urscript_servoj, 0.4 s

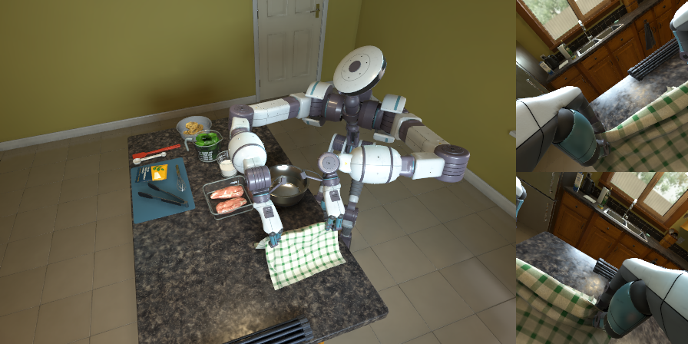R joints 133 31 -97 73 100 -54 0, 934 -66 151, 1 2 -100, 75 66 2, 0, tips 22 41 154, 30 62 155, 11 62 154. L joints 136 33 -96 104 66 -103 108, 777 104 154, 2 2 -100, -75 -66 -3, 0, tips 21 -43 153, 29 -61 154, 8 -62 154. Torso joints 382. Camera 1636 254 1156, -67 -36 -65, -45 89 -3
servoj([2.3173, 0.5387, -1.6980, 1.2698, 1.7427, -0.9381, 0.0086]) # right
rq_move(254) # right
set_thumb([0.022, 0.041, 0.154]) # right
set_index([0.030, 0.062, 0.155]) # right
set_middle([0.011, 0.062, 0.154]) # right
servoj([2.3674, 0.5819, -1.6716, 1.8227, 1.1462, -1.7892, 1.8769]) # left
rq_move(255) # left
set_thumb([0.021, -0.043, 0.153]) # left
set_index([0.029, -0.061, 0.154]) # left
set_middle([0.008, -0.062, 0.154]) # left
set_torso([0.382])

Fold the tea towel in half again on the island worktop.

servoj([2.4204, 0.5537, -1.7272, 1.3440, 1.7072, -0.9782, 0.1929]) # right
rq_move(255) # right
set_thumb([0.026, 0.082, 0.136]) # right
set_index([0.027, 0.036, 0.142]) # right
set_middle([0.007, 0.049, 0.147]) # right
servoj([2.4423, 0.6373, -1.6432, 1.8349, 1.1910, -1.7622, 1.7320]) # left
set_thumb([0.026, -0.081, 0.136]) # left
set_index([0.028, -0.036, 0.142]) # left
set_middle([0.007, -0.050, 0.148]) # left
set_torso([0.383])
